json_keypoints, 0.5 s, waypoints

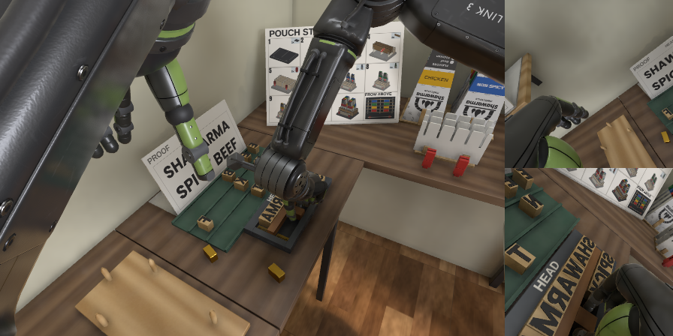R 411 -147 26, 0 0 -100, 0 -100 0, 11, tips 15 29 125, 15 65 125, 7 45 63, -10 43 56, -22 42 51. L 448 117 352, 0 0 -100, -100 0 0, 96, tips 15 12 123, 21 -106 124, 4 -106 125, -13 -107 122, -28 -104 102. Base. Camera 240 256 514, 44 -63 -64, -85 -52 -7
{"right": {"points": [411.3, -146.3, 146.4, 411.3, -131.1, 26.3, 411.4, -162.4, 26.5], "thumb": [14.7, 28.6, 124.7], "index": [15.3, 64.9, 125.0], "middle": [6.8, 44.7, 63.1], "ring": [-9.8, 42.8, 56.0], "little": [-21.7, 42.0, 50.9]}, "left": {"points": [448.6, 117.0, 471.9, 390.3, 117.0, 352.1, 506.3, 117.0, 351.8], "thumb": [15.0, 12.0, 123.1], "index": [21.1, -105.7, 124.2], "middle": [4.0, -106.2, 125.3], "ring": [-12.6, -106.9, 121.5], "little": [-28.2, -104.4, 102.2]}, "base": [0.0, 0.0, 0.000]}

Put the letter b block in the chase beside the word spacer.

{"right": {"points": [411.3, -146.5, 161.7, 411.0, -131.1, 41.7, 411.4, -162.9, 41.8], "thumb": [14.8, 27.5, 124.7], "index": [15.3, 64.6, 125.1], "middle": [6.9, 41.6, 69.9], "ring": [-9.7, 40.5, 61.5], "little": [-21.4, 39.4, 56.1]}, "left": {"points": [448.4, 117.2, 472.0, 390.2, 117.2, 352.1, 506.2, 117.3, 351.8]}, "base": [0.0, -0.1, 0.000]}
